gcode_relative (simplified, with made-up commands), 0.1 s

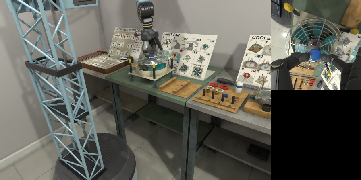R 453 -246 976, 6 -4 -100, 98 18 5, 29, tips 0 -29 158, 30 125 157, 0 23 160, -30 117 164. Camera -541 -924 1322, 68 58 -45, 61 -79 -8

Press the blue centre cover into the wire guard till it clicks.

G91 G1 X0.0 Y0.0 Z-2.0 A0.5 B-0.2 C0.0 S14.7
